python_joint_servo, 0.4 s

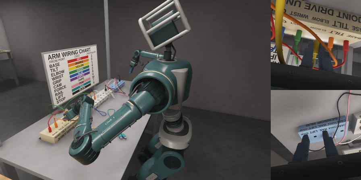R joints 60 88 -54 84 90 -76 -4, 446 -581 193, 35 0 -94, 0 100 0, 30. L joints 46 45 -60 113 17 -72 63, 553 190 97, 76 1 -65, -1 100 0, 12. Torso joints 404. Base. Camera -63 753 598, 30 -87 -39, -94 -33 3
right.servo_j([1.051, 1.539, -0.940, 1.468, 1.573, -1.329, -0.078])
right.gripper.move(0.030)
left.servo_j([0.796, 0.777, -1.054, 1.975, 0.297, -1.259, 1.101])
left.gripper.move(0.012)
torso.move(0.404)
base.move(0.000, 0.000, 0.000)

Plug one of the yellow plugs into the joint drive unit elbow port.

left.servo_j([0.797, 0.777, -1.054, 1.975, 0.299, -1.260, 1.100])
left.gripper.move(0.000)
